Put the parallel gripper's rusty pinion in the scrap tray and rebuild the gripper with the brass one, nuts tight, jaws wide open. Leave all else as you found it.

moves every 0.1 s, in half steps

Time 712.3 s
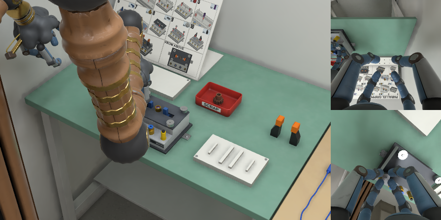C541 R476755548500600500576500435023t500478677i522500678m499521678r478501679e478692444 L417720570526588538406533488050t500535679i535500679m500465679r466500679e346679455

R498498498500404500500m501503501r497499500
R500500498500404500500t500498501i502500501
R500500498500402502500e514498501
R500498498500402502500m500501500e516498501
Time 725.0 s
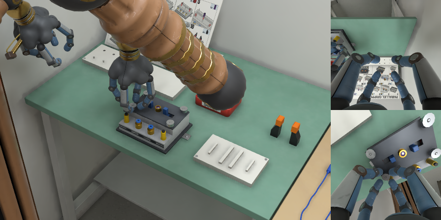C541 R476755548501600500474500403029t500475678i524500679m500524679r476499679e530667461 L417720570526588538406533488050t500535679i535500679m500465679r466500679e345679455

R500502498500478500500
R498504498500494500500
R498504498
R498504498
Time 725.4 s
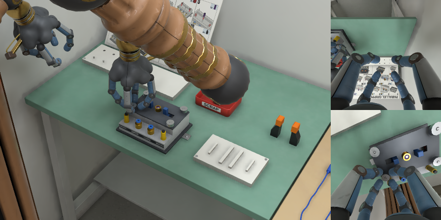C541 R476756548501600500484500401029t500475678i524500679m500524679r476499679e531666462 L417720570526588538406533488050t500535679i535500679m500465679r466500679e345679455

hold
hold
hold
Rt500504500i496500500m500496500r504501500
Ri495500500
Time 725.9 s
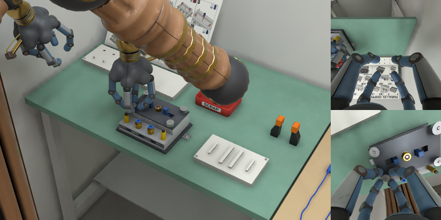C541 R476756548500600500484500401026t500477679i523500679m500523679r477500679e531666462 L417720570526588538406533488050t500535679i535500679m500465679r466500679e345679455

Rt500504500m500495500r505500500
Ri498500500m500498500r502500500
Rt500504498i494500497m500494497r506500497
Rt500508496i487500493m500487493r513500493
Rt500511494i482500490m500483490r518500490
Rr516500491
Ri484499491
Rm500485492
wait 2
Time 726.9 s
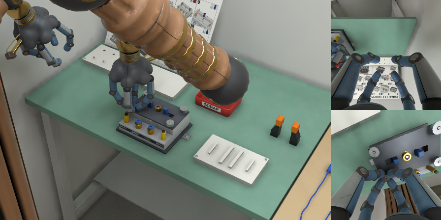C541 R476756548500600500484500401017t500481678i518501678m500518678r482500678e531666462 L417720570526588538406533488050t500535679i535500679m500465679r466500679e345679455

R500496500500508500500
R500496500500528500500
R500498500500552500500
R500498498502580500500
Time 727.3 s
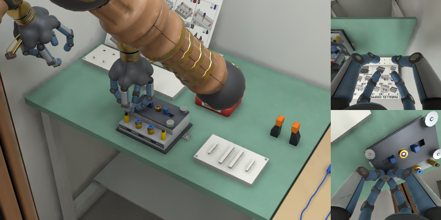C541 R476756548500600499469500405017t500481678i518500678m501518678r482501678e528669460 L417720570526588538406533488050t500535679i535500679m500465679r466500679e345679455

R500496498502598500500
R500496498500602500500m498485491r515498491
R500496498500602498500
R500496498500602498500
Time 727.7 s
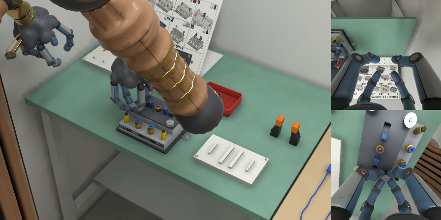C541 R476756548499600500409499458017t500481678i518500678m501518678r482501678e516680452 L417720570526588538406533488050t500535679i535500679m500465679r466500679e346679455

R500496498500602498500
R500496498500602498500
R500496498500602498500
R500496498500602498500
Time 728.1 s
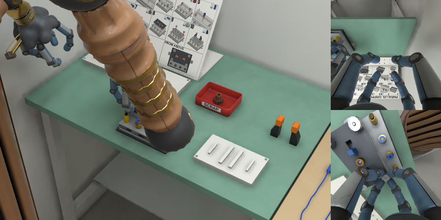C541 R476756548499600500406499535017t500481678i518500678m500518678r481501678e500687447 L417720570526588538406533488050t500535679i535500679m500465679r466500679e346679455

R500496498500602498500
R500496498500602498500
R500496498500602498500
R500496496500602500500i484500491m499485492r515497492e472508495
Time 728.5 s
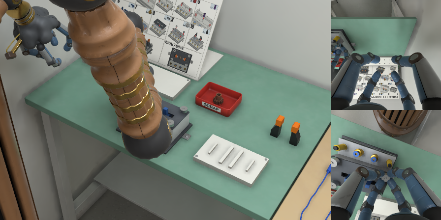C541 R476756548500600499459500591017t500481678i518500678m501518678r482501678e489690445 L417720570526588538406533488050t500535679i535500679m500465679r466500679e346679455

R500496496502602500500e478506496
R500496498500600498500
R500496498500598498500
R498496496500596500500t500509495m498487493r513499493
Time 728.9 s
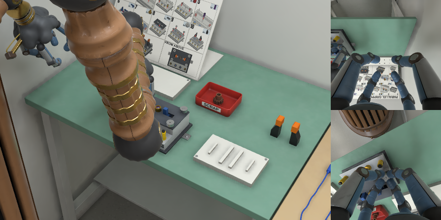C541 R476756548500600500534500594014t500482677i517501677m501516677r483499677e484691445 L417720570526588538406533488050t500535679i535500679m500465679r466500679e346679455

R498496496502596500500r513500493
R498496496502596500500i486499492
R498496496500594500500
R498496498500578500500
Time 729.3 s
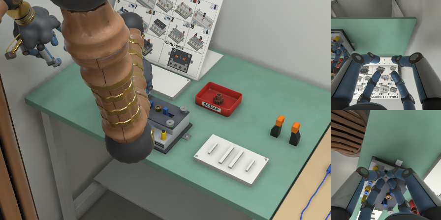C541 R476756548500600500584500555014t500483677i517500677m501516677r483499677e480692444 L417720570526588538406533488050t500535679i535500679m500465679r466500679e346679455

R498496498500556500500
R498496498500530500500
hold
hold
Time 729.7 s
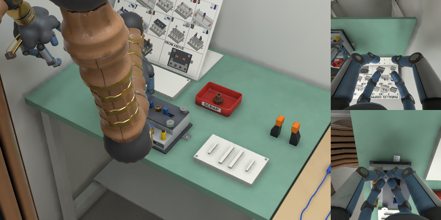C541 R476756548500600500598500522014t500483677i517499677m502516677r484501677e480692444 L417720570526588538406533488050t500535679i535500679m500465679r466500679e346679455

Ri486502492m495487492r512498493
hold
hold
R498494498
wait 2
Rt500505498i493501497m498493497r506498497
Rt500499500i499500500m500499500r501500500
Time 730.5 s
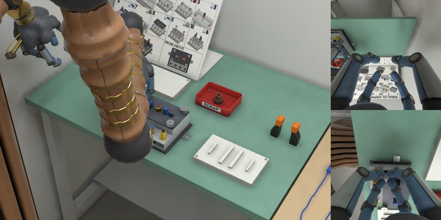C541 R476756548500600500597500522014t500483677i517500677m502517677r483500677e480692444 L417720570526588538406533488050t500535679i535500679m500465679r466500679e346679455

Ri501500500m500501500r499500500
Rt500498499i501500499m500501499r499500499
Rt500498500i502500499m500502499r498500499
Rt500497500i503500499m500502499r498500499
Rt500498500i503500500m499502500r497500500
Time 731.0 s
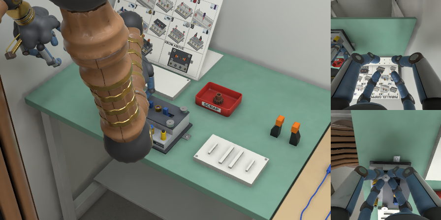C541 R476756548500600500598500522020t500480677i519500677m502520677r481501677e480692444 L417720570526588538406533488050t500535679i535500679m500465679r466500679e346679455

Rm499502500
R500498498t500498501i503500501m499503501r497500501
R500494498t500498501i503500501m499503501r497499501
R500492498t500497501i503500501m499503501
R500492498t500498501i502500501
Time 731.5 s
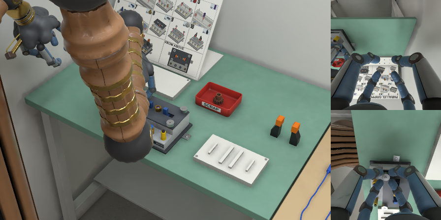C541 R476755548500600500598500522027t500477678i523500678m501523678r477500678e480692445 L417720570526588538406533488050t500535679i535500679m500465679r466500679e346679455

R500496498500490500500r498500501
R500498498500470500500
R500498496500444500500
R500498496502420500500e514498499
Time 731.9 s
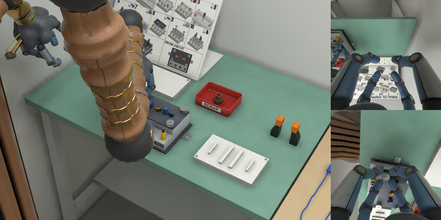C541 R476754548500600500590500544030t500475679i525500679m500524678r475500679e480692445 L417720570526588538406533488050t500535679i535500679m500465679r466500679e346679455

R500498498502406500500
R500498498500402500500
R498498498500412500500
R500498498500432500500
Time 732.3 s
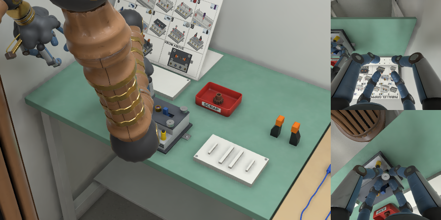C541 R476754548500600500546500589030t500475679i525500679m500525678r475500679e484692444 L417720570526588538406533488050t500535679i535500679m500465679r466500679e346679455

R500500498500458500500
R502504496500484500500
R500506496
R498506498
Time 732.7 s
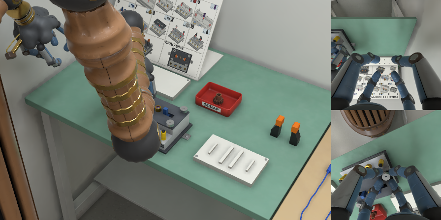C541 R476755548500600500521500598030t500475679i525500679m500525678r475500679e484692444 L417720570526588538406533488050t500535679i535500679m500465679r466500679e346679455

R498504498
hold
hold
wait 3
R500500498
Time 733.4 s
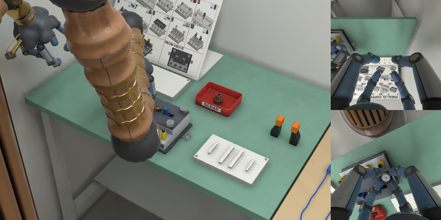C541 R476756548500600500522500598030t500475679i525500679m500525678r475500679e484692444 L417720570526588538406533488050t500535679i535500679m500465679r466500679e346679455

hold
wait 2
Rt500505500i495500500m500495500r505500500
Rt500511500i489500500m500490500r511500500
Rt500503499i495500498m500495498r506500498
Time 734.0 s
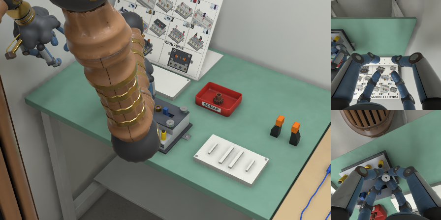C541 R476756548500600500522500598022t500480679i521500679m500521679r479500679e484692444 L417720570526588538406533488050t500535679i535500679m500465679r466500679e346679455

Rt500512493i482500490m500483490r518500490
Rt500520487i471500480m500471480r529500480
Ri472500482r528500482
R500496496t500516490i475500484m500476485r524500484
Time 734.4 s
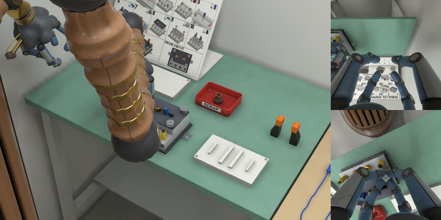C541 R476756548500600500522500598015t500483677i517500677m500518677r482500677e484692444 L417720570526588538406533488050t500535679i535500679m500465679r466500679e346679455

hold
hold
Rr524500485
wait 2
R500496498500502500500
R500496498500506500500
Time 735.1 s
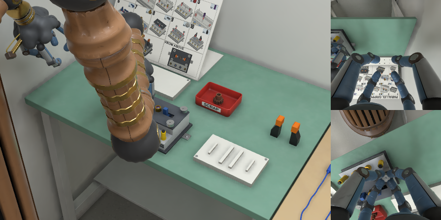C541 R476756548500600500523500597015t500483677i518500677m500518677r483500677e484692444 L417720570526588538406533488050t500535679i535500679m500465679r466500679e346679455

R500496496500512500500
R500496496500516500500
R500496498500520500500t500517490i474501483m499474483r526499483
R500496498500522500500t500519488i470501480m499470480r529498480
